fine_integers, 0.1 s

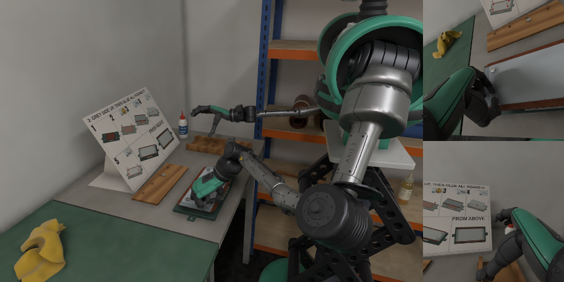R 551 -261 124, 71 40 -58, 71 -41 57, 96, tips 15 -23 117, 21 97 124, 4 111 124, -13 106 120, -28 114 95. L 393 152 26, -5 -12 -99, -96 -26 8, 2, tips 18 -33 107, 18 -57 108, 6 -44 67, -10 -41 60, -21 -40 54. Base. Camera 178 829 579, 26 -87 -43, -96 -28 -1
55119,-26059,12443,21417,16310,13688,9600,1507,-2267,11713,2090,9741,12434,449,11076,12385,-1274,10630,11964,-2821,11395,9521,39320,15220,2628,23933,-18270,538,218,1761,-3345,10662,1839,-5711,10810,629,-4416,6684,-1008,-4132,5985,-2134,-4009,5398,0,0,0

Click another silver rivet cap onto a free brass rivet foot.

55120,-26067,12439,21422,16310,13692,9600,1493,-2260,11715,2086,9725,12436,450,11012,12378,-1270,10633,11960,-2811,11398,9531,39356,15123,2001,23936,-18281,561,0,1760,-3522,10492,1871,-5366,10622,625,-4435,6629,-1019,-4132,5998,-2093,-4010,5397,-2,4,0
